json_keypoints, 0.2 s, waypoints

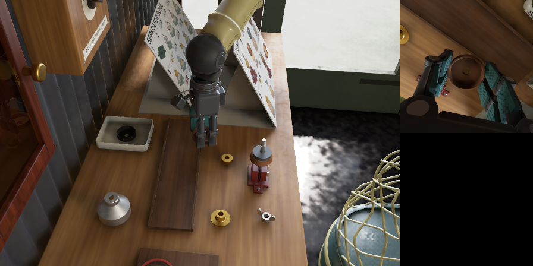R 793 65 909, 1 1 -100, 25 -97 0, 54. Base. Camera 801 801 1585, 0 -74 -68, -100 -1 1
{"arm": {"points": [791.7, 63.8, 1028.5, 783.5, 100.5, 908.7, 802.1, 28.9, 908.3]}, "base": [0.0, 0.0, 0.000]}

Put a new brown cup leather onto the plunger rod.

{"arm": {"points": [748.0, 72.9, 1056.1, 742.8, 107.5, 936.4, 753.2, 40.2, 935.8]}}
